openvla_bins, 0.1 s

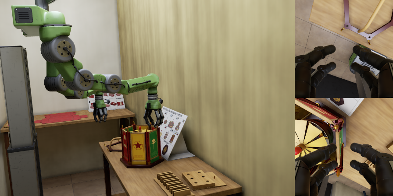R 40 154 1723, 6 99 15, 80 4 -60, 24, tips 18 -20 146, 18 20 146, -18 19 147, -18 -20 146. L -335 160 2112, 5 99 13, 66 6 -74, 30, tips 18 23 147, 18 -23 147, -18 -23 147, -18 23 147. Base. Camera 642, -6 -99 -14

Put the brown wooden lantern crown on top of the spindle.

131 126 111 128 128 128 59 128 128 128 128 128 128 128 128 128 128 128 128 143 137 129 129 139 129 61 128 128 128 128 128 128 128 128 128 128 128 128 128 128 128
